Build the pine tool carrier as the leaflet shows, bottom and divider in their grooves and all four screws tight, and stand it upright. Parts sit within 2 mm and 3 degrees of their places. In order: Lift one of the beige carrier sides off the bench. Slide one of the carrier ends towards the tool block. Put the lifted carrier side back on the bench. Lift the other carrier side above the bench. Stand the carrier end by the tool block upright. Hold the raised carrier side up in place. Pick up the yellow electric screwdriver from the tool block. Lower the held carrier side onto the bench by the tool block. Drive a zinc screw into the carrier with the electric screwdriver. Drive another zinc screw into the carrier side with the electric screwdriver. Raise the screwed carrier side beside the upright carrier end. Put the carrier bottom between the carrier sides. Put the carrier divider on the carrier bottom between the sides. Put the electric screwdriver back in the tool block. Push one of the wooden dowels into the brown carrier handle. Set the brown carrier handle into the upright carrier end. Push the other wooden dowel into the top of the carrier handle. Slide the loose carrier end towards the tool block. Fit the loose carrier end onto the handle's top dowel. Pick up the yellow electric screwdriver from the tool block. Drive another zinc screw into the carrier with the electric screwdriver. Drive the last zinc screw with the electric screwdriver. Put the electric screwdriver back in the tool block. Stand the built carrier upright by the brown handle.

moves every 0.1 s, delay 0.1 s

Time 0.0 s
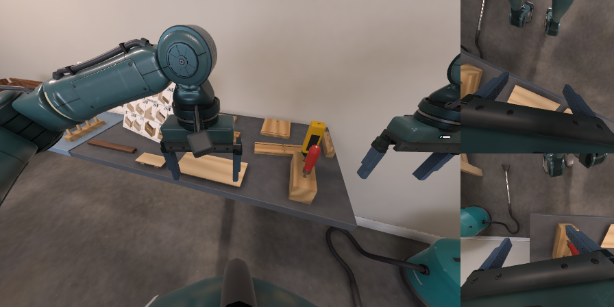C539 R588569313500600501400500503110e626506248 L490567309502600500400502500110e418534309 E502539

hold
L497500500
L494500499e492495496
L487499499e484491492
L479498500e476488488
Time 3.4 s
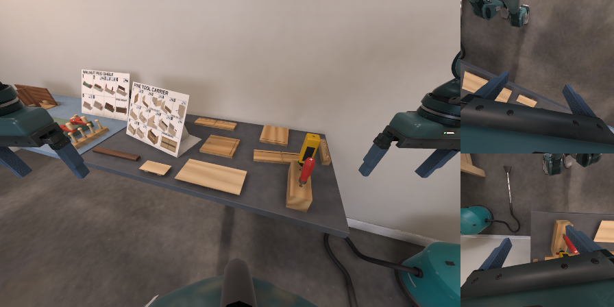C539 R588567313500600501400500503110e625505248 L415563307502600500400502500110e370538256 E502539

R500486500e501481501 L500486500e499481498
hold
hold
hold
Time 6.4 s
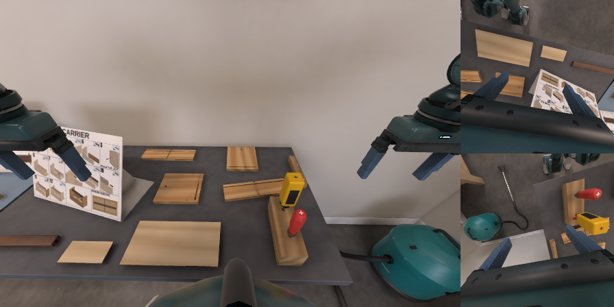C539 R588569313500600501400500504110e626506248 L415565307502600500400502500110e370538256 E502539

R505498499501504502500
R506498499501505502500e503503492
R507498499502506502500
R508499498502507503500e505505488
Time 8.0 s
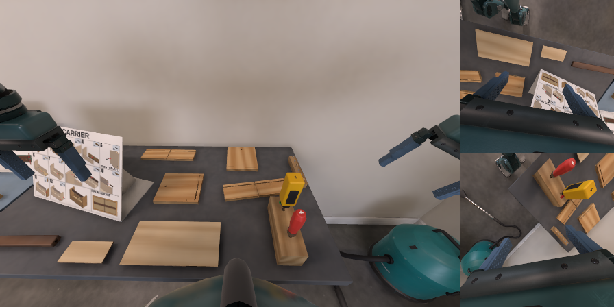C539 R595569312469593520421463549110e636530231 L415564307502600500400502500110e370538256 E502539

R485504508500506512500e504527506
R481502510500505512500
R477503510498505512500
R473501510496504512500
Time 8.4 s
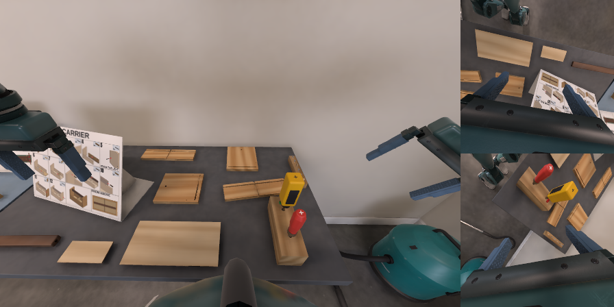C539 R587571316455586523433451555110e637541235 L415564307502600500400502500110e370538256 E502539

R470501510494504513500e498528525
R466499510492503512500e498509523
R464496509491502510500e497500525
R462495508490501508500e495502529
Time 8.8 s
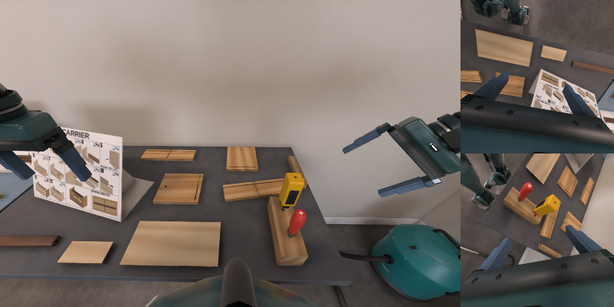C539 R573570320442580515445447564110e636549246 L415565307502600500400502500110e370538256 E502539

R461495507490501507500e493502531
R462494505490500504500e491499533
R463492503490500501500e490493533
R464491502490500499500e489487532
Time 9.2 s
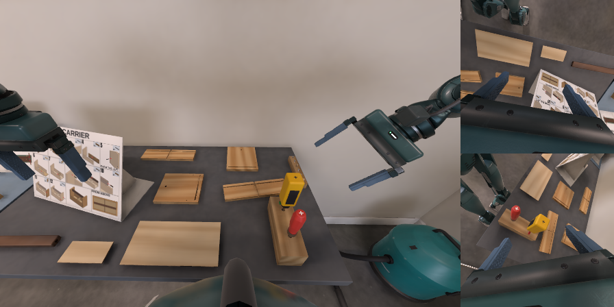C539 R557567323437578503448454572110e632548261 L415565307501600500400501500110e370538256 E502539

R467491500491500497500e487483531
R470492499491500495500e486479529 Le501497499
R473493498492501493500e485475526
R477493498493503491500e484472523 Le500503501
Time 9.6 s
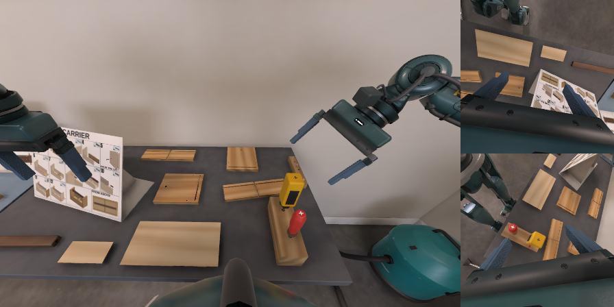C539 R543564322443582493446469578110e626540273 L415565307501600500400501500110e370538255 E502539

R480494498494504489500e484469519
R484495498494504488500e483468516
R489495499495505488500e483467512
R493495499497507487500e484467508
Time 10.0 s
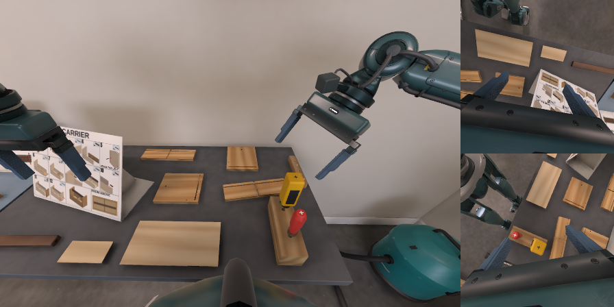C539 R537562322457590488447485583110e619526280 L415564307502600500400502500110e370538256 E502539

R496495500498508487500e484466505
R499495501499509487500e483467502
R501494502499509487500e484469500
R503494502500509488500e484471498
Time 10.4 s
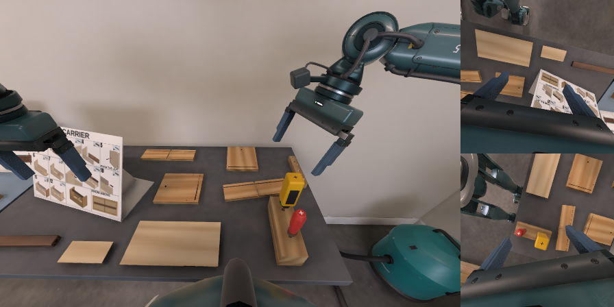C539 R536560322474596491456497590110e612512281 L415565307502600500400502500110e370538256 E502539

R505494503501510489500e485472495
R507494503502510490500e487475493
R508493503502509490500e488477493
R508493503502509491500e488479493
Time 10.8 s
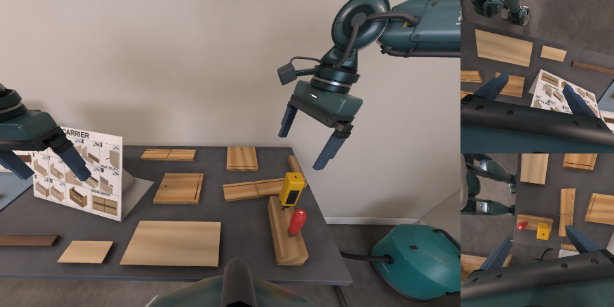C539 R539558324489599495470501595110e606501279 L415564307502600500400502500110e370538256 E502539

R507493503502508493500e489482493
R507493502502507494500
R507494502502506495500e492487494
R505496502501505496500
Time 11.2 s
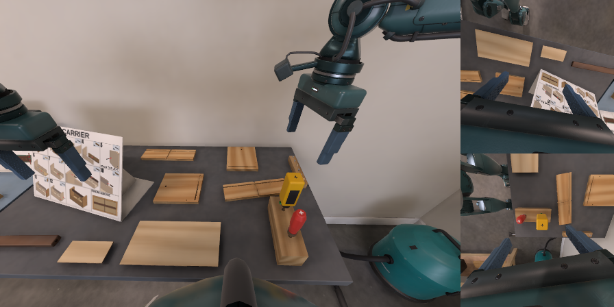C539 R542555325498600499481501598110e602494276 L415564307502600500400502500110e370538256 E502539

R504497501501504497500
R503498501501503497500e496494497
hold
R500499500
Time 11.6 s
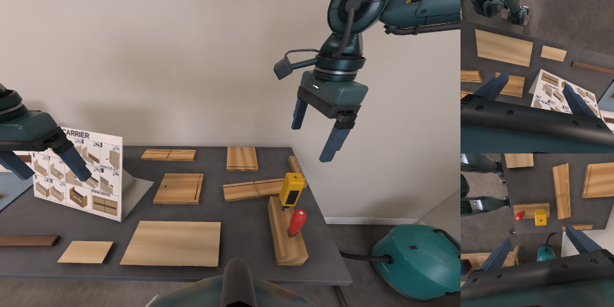C539 R544554325502600500485500599110e600492275 L415565307502600500400502500110e370538256 E502539

hold
hold
R499502501500500500495 L502501501500501500470
R497504503 L504502503500503500500
R493506507 L508504507500506500500
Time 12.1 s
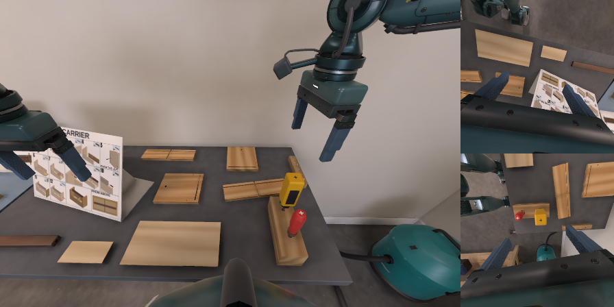C539 R543554325502600500485500599105e600492276 L415565308502600500400502502100e370538257 E502539

R489509510 L512505510500509500500
R486513514 L516507512500512500500
R484516517 L520508514500515500500
R481518520 L522509515500516500500
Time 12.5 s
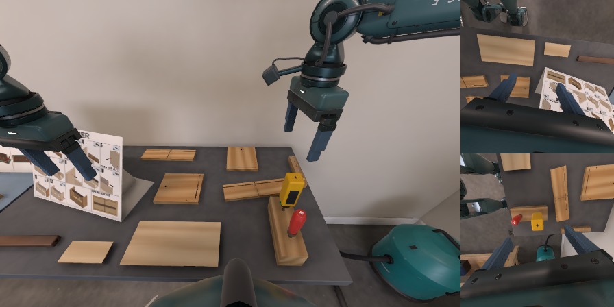C539 R538559330502600500485500599105e594494282 L421567312501600500401501516080e372538264 E502539

R479520522 L522510516500516500500
R477521522e475508521 L522510516500517500500
R476521522 L522510515500517500500
R477521522 L522510515500517500500
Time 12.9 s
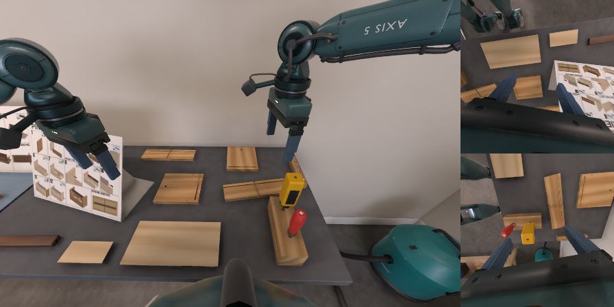C539 R529567339502600500485501599105e583498291 L430571318501600499409501540080e377538274 E502539

R479521523 L521510515501516499500
R479521523 L521510515501516499500
R478522521 L520510515500517500500
R478522520 L520512516500517500500
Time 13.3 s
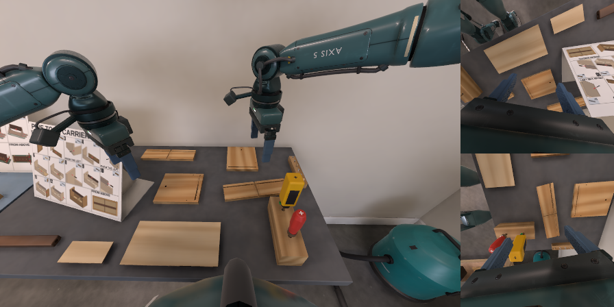C539 R520577349502600500485501599105e572505300 L439576325501600499421502561080e382539283 E502539

R479522519 L518516518500516500500e513502517
R483524517 L515520520500516500500
R487527514 L512523522501517500500
R491530510 L509527523501517500500
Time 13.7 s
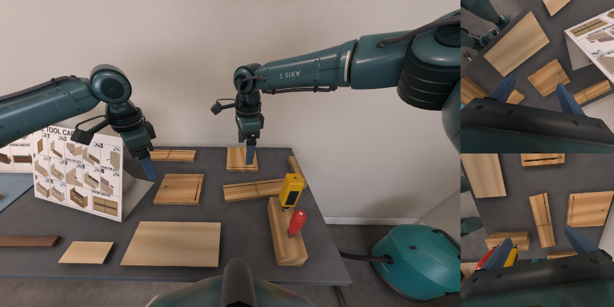C539 R512588357502600500485501599105e563514305 L446584333501600498439502579080e389542290 E502539

R494531507 L507530525500517500500
R497533504 L506533527500516500500
R499535502e495517504 L505535528500516500500
R499537500 L504534528501517499500e515511512
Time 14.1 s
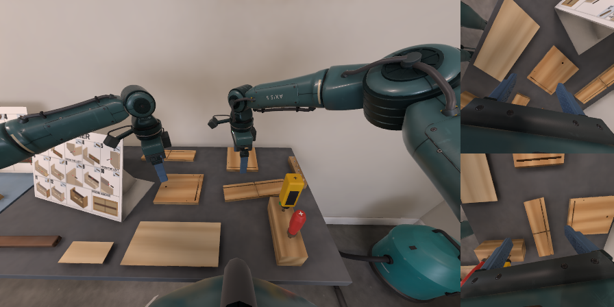C539 R509601359502600500485500599105e559523308 L449597344500600498460502592080e395548296 E502539

R499536500e500525505 L504532528501517499500
R499534500 L504531527501516500500
R500531501 L505531525501515500500
R499525501 L504525521501513500500
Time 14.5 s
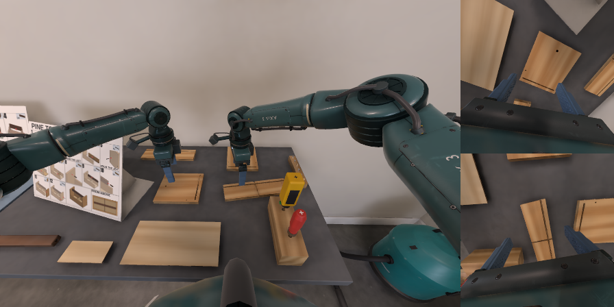C539 R509616359502600500485500599105e558532310 L451610356500600498484502599080e402552301 E502539

R499520500 L502520516501510500500
R499513500 L501514511500507500500
R500508500 L501508508500504500500
R500504500 L500504504
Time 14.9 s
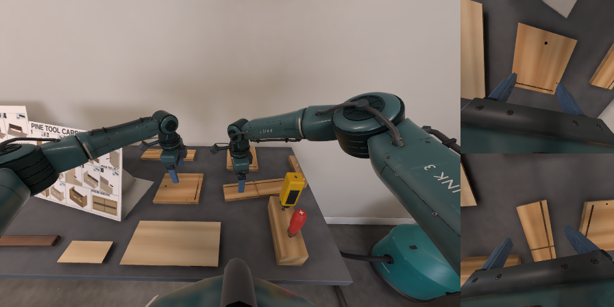C539 R509623360502600500485500599105e557536310 L452618363500600498498502600080e407555304 E502539

L500501501
hold
hold
hold
L500500500
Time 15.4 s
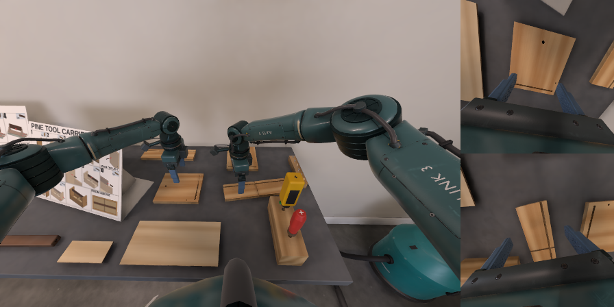C539 R509624360502600500485500599105e557536310 L452619363500600498498502600080e408555304 E502539

R500501500
R501503500
R501505500
R501506500
R500506500
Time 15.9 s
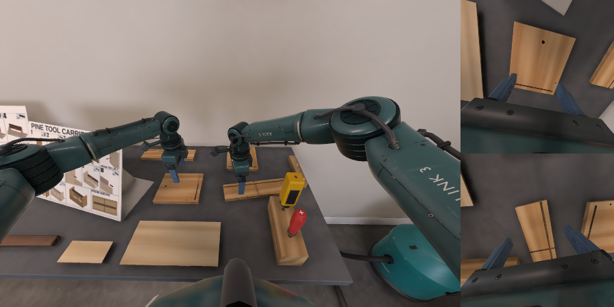C539 R509626360502600500485500599105e557537311 L452619363500600498498502600080e407555304 E502539

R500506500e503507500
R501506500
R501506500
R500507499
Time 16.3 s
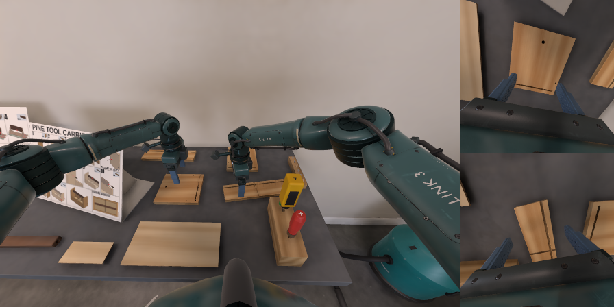C539 R509629360502600500485500599105e557541311 L452620363500600498498502600080e408556304 E502539

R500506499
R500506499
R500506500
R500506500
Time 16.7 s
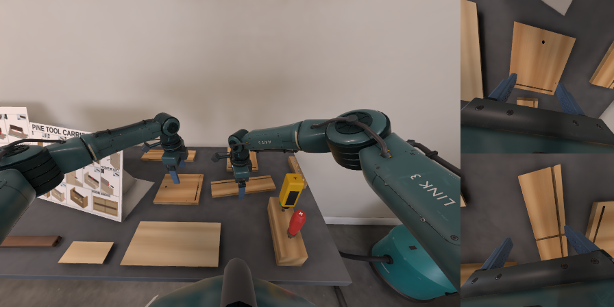C539 R509632359502600500485500599105e557543311 L452620363500600498498502600080e408555304 E502539

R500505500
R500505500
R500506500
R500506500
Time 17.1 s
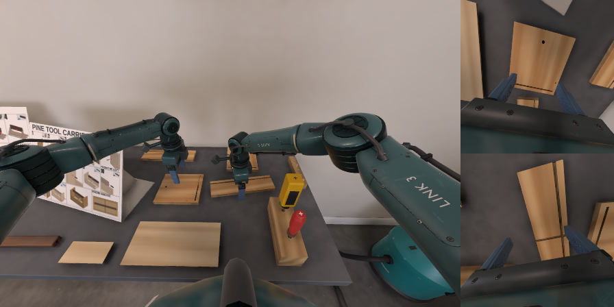C539 R509634359502600500485500599105e557544311 L452620363500600498498502600080e408555304 E502539

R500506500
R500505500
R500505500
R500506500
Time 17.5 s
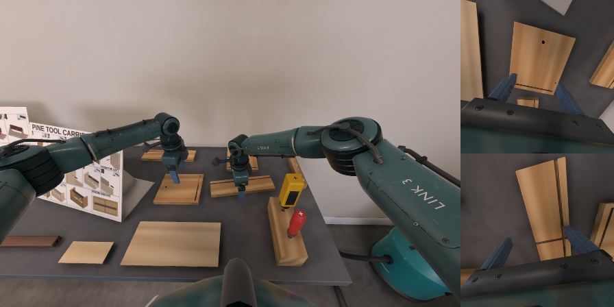C539 R509637359502600500485500599105e556546311 L452620363500600498498502600080e408555304 E502539

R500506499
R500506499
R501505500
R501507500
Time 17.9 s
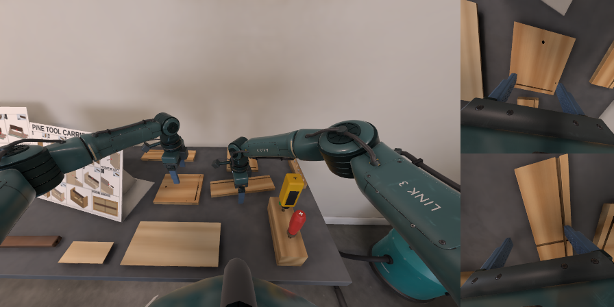C539 R509639359501600501485500599105e556547311 L452620363500600498498502600080e408556304 E502539

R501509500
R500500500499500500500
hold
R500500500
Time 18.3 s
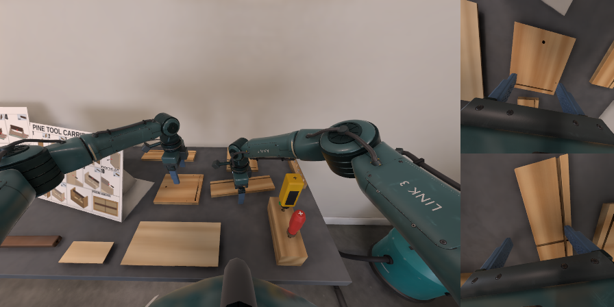C539 R509639359501600501485499599105e556547310 L452620363500600498498502600080e408555304 E502539

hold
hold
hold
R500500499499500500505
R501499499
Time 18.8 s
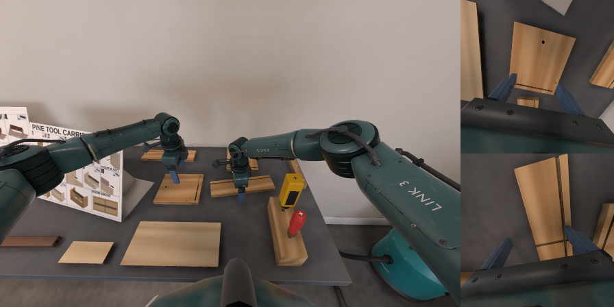C539 R509639359501600501485500599105e556547311 L452620363500600498498502600080e408555304 E502539

R501497500
R501495501
R500494501
R499495501
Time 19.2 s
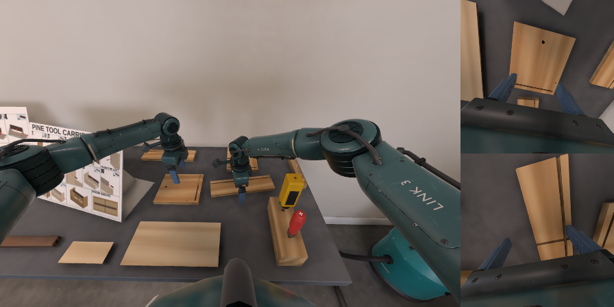C539 R509637359501600500485500599110e557546311 L452620363500600498498502600080e408555304 E502539

R499495501
R498495502
R497496502
R496498503
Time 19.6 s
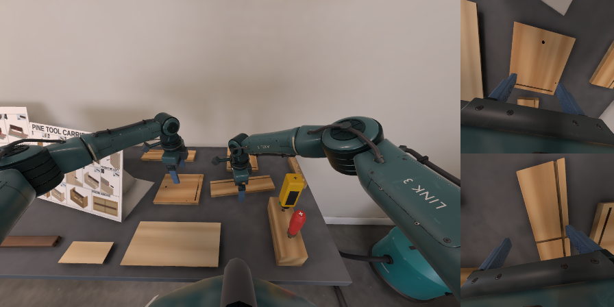C539 R509635360501600500485500599110e556545311 L452620363500600498498502600080e408555304 E502539

R495498503
R495499503
R495499503
R495500504
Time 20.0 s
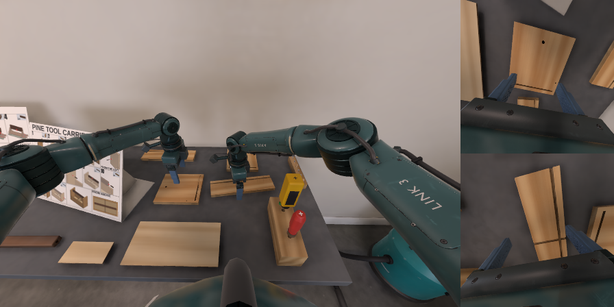C539 R507634361501600500485501599110e553546311 L452620363500600498498502600080e408555304 E502539

R495500504
R495500503
R495500503
R495500504
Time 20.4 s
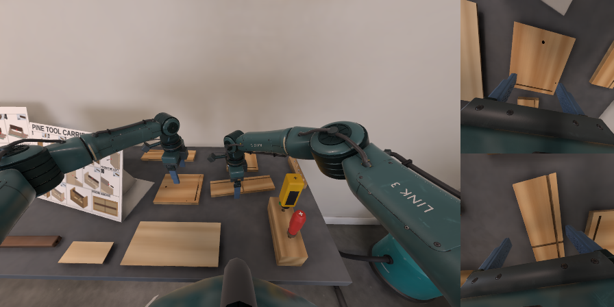C539 R505634363501600500485500599110e550548310 L452620363500600498498502600080e408555304 E502539

R495501504
R495501503
R496502503
R496503502
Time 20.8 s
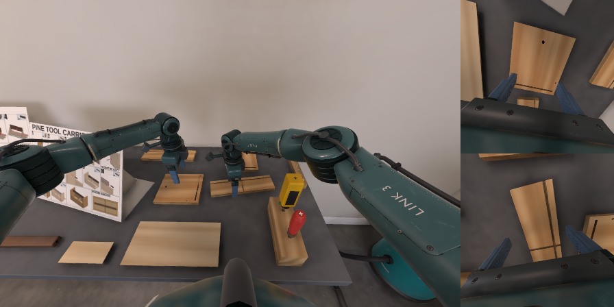C539 R503634364501600500485500599110e547550309 L452620363500600498498502600080e408555304 E502539

R497504502
R497504502
R498504502
R498505501
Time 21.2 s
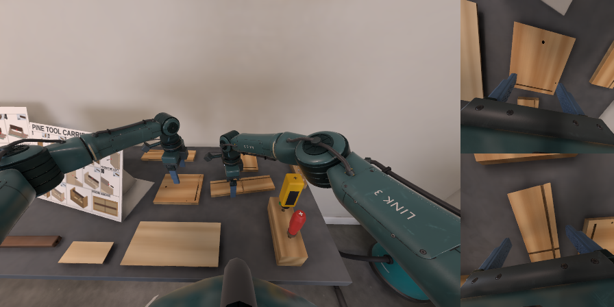C539 R501636365501600500485501599110e544553309 L452620363500600498498502600080e408555304 E502539

R499506501
R500506501
R501505501
R500506500
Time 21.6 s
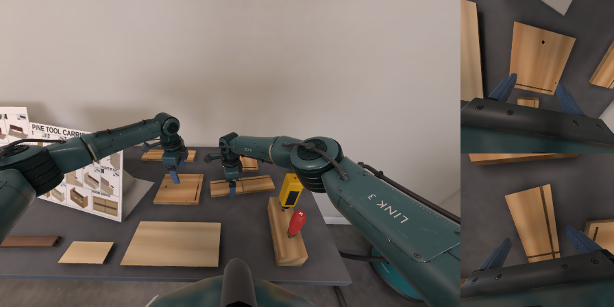C539 R501638365501600500485501599110e543555308 L452620363500600498498502600080e408555304 E502539

R500506500
R500506500
R500505500
R500504500
